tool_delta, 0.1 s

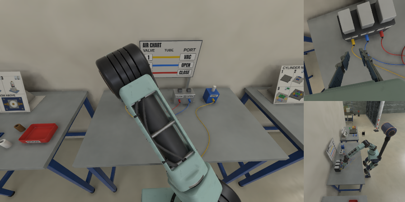R -182 552 610, -1 94 33, 100 0 3, 39. Base. Head -2 43. Camera 686, 0 68 73, 100 0 0

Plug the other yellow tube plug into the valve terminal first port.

R478500458500499500534 B500500500 E500501
